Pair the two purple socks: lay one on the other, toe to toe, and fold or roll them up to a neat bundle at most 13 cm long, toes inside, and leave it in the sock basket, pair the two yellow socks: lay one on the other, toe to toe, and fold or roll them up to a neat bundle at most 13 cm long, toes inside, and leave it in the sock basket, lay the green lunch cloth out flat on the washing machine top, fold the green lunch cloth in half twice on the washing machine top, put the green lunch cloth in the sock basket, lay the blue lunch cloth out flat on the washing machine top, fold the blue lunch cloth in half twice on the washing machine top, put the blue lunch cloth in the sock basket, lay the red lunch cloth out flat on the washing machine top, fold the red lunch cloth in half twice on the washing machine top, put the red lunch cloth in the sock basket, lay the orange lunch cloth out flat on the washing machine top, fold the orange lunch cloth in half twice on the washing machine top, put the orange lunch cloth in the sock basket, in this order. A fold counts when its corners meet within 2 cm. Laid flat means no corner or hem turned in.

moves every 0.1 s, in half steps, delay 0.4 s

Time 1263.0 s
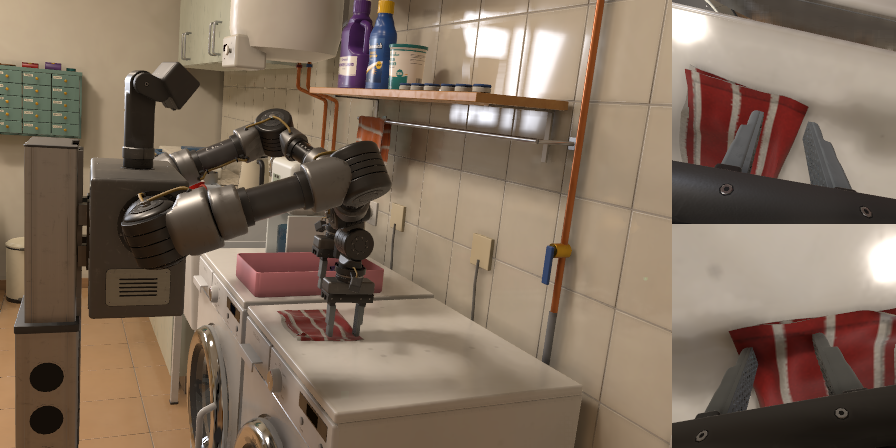C511 R515630608497600499406497465054e514531554 L507616650493600498594507534040e463523686

R490502496500500498508
R492502496
R492500496502500500508
R490500496
R490500496500500500509
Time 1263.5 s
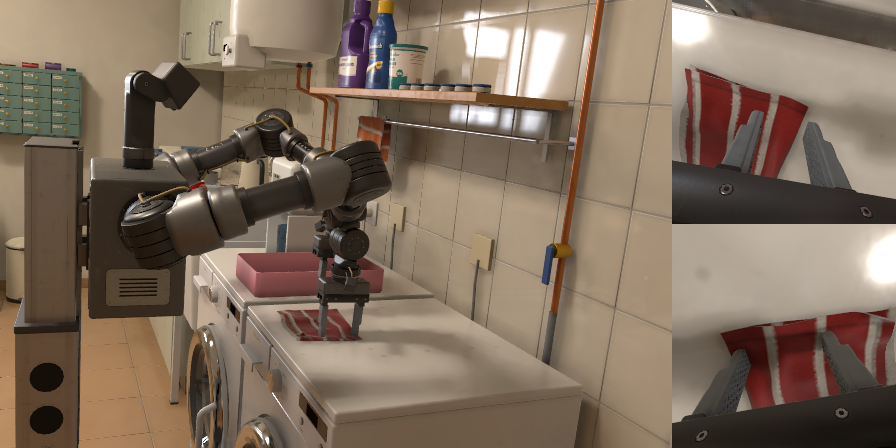C511 R512630607498600499406497465077e514531553 L507616650493600498594507534040e463523686

R490500496
R490500496500500500507
R490500496
R492500496500500500508
R492500498
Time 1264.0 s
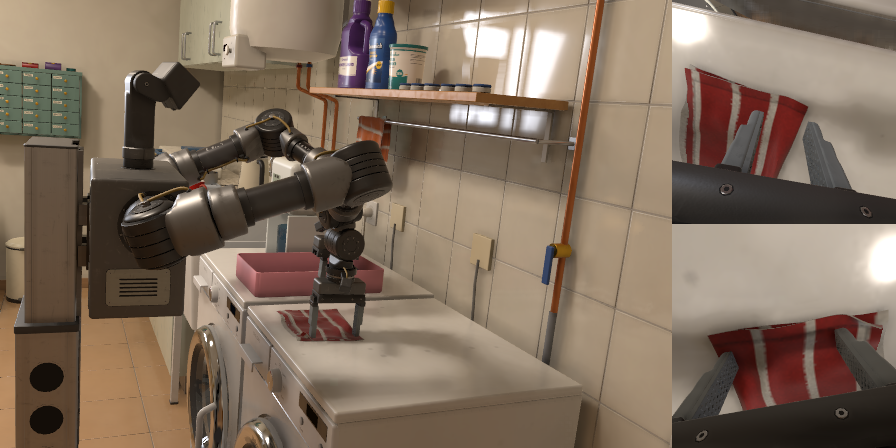C511 R510630606498600499406498465094e514531553 L507616650493600498594507534040e463523686

R490500498
hold
hold
hold
hold
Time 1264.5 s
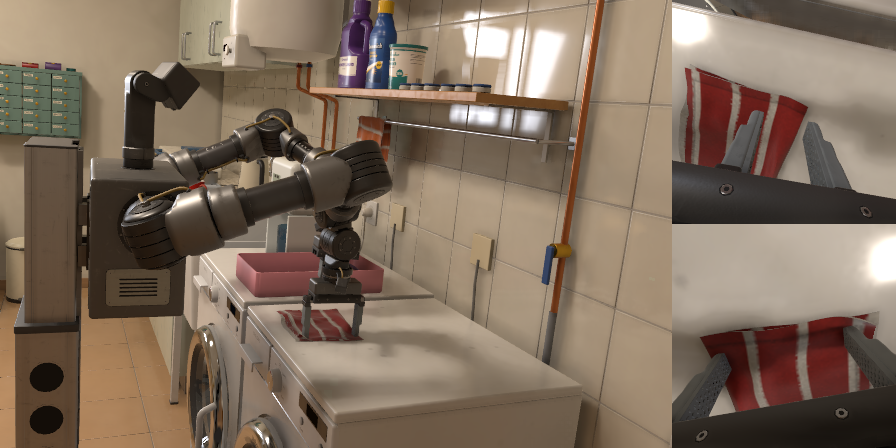C511 R508630605499600500406498466109e514531552 L507616650493600498594507534040e463523686

hold
R500498500
R500496500
R500492500
R500488500500500500490
R500480502500500500490
R500476504500500500490
R502470506e490474502
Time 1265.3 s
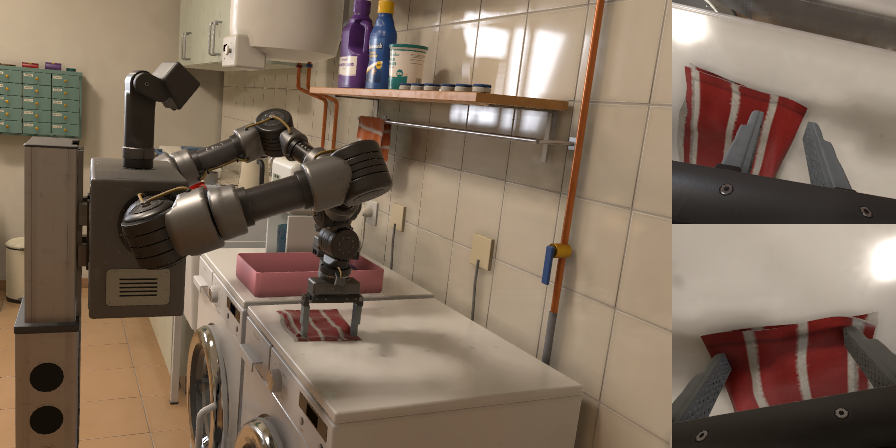C511 R507630605498600499406498465109e514530552 L507616650493600498594507534040e463523686

R504464508500500500473
R506462512
R504466512500500500460
R504472508
R502480506
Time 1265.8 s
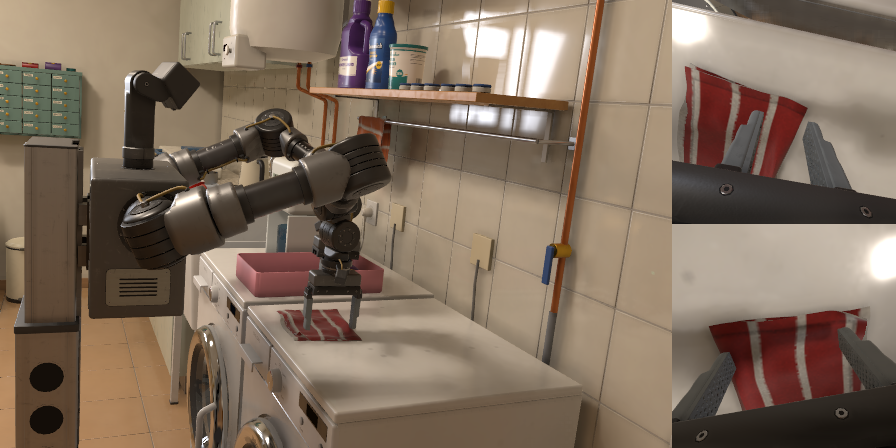C511 R508624606498600499406498466099e512525552 L507616650493600498594507534040e463523686

R502490502
hold
hold
hold
R496500500500498500494
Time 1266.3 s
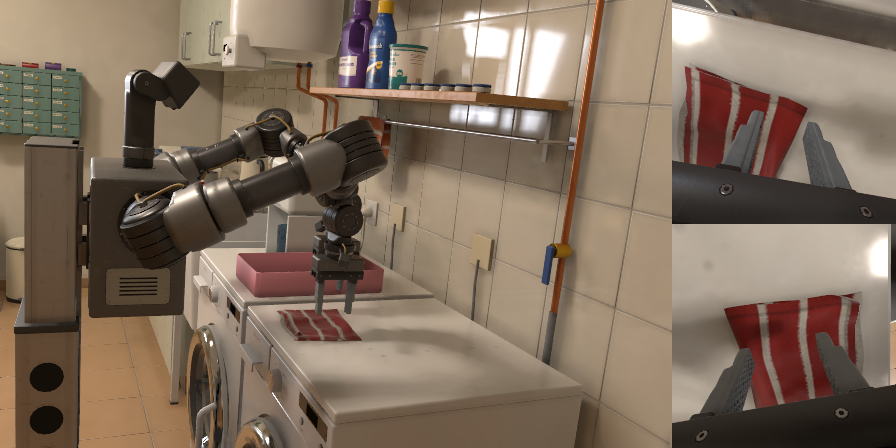C511 R509617608498600500406498466059e511522552 L507616650493600498594507534040e463523686

R494500498500492500487
R490502496500486500500
R486502492500480500493
R482504490500474500500
R478504488498468500494
R476506488498466502500
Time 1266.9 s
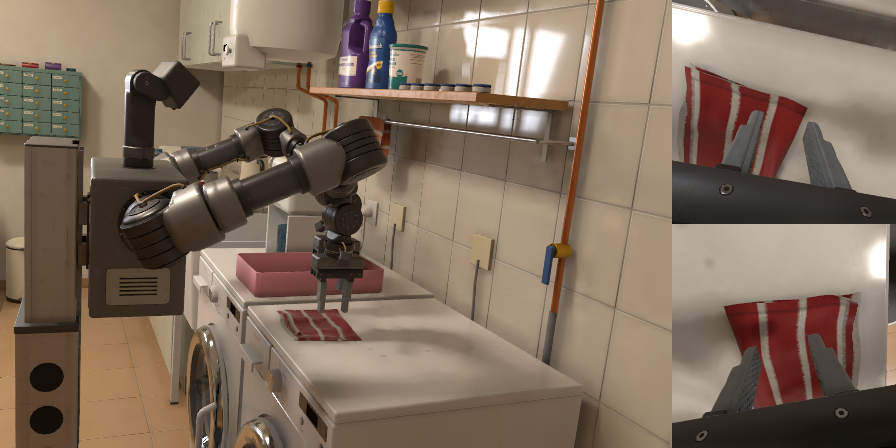C511 R508617608498600499408498461046e510521552 L507616650493600498594507534040e463523686

R474508488498464502493e496492500
R474508486500464502500
R474508486500464500494
R476508488500464500500
R476510490498466500493
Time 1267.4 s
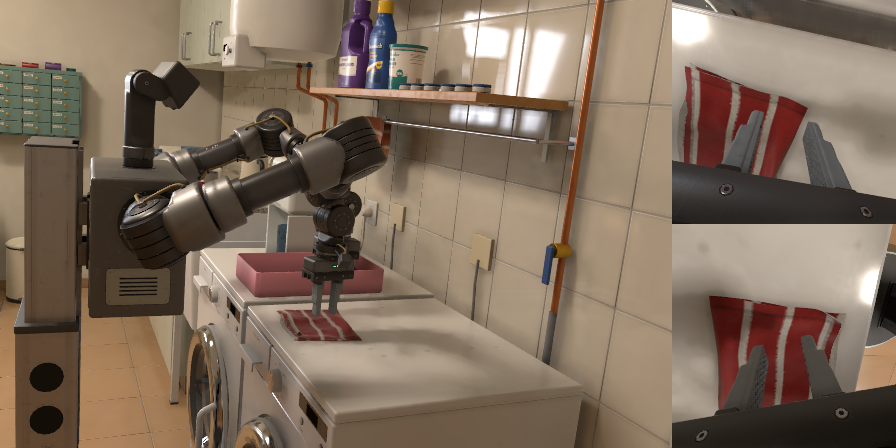C511 R502618605498600498422497438027e510521551 L507616650493600498594507534040e463523686

R480512490498472502500
R482512492500476502495
R488512494500482502500
R492514496500488500500
R496520498
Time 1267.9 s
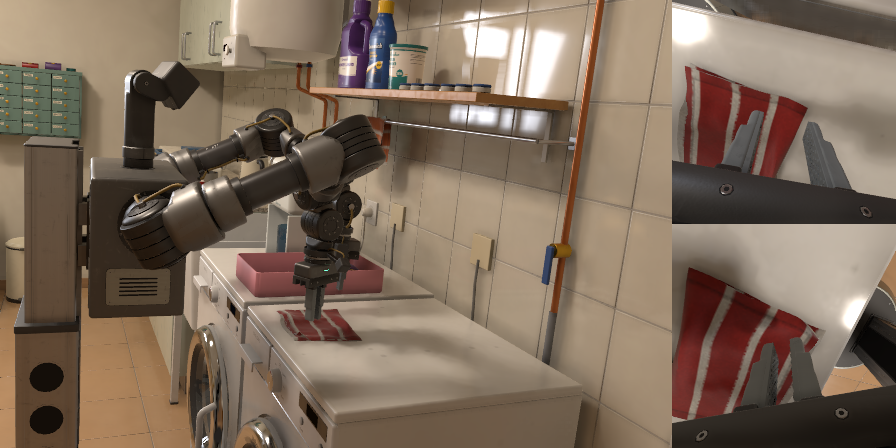C511 R496621602498600497444496417014e510520552 L507616650493600498594507534040e463523686

R498524498
R500526500
R500526500e504514510
R500520500
R500512500
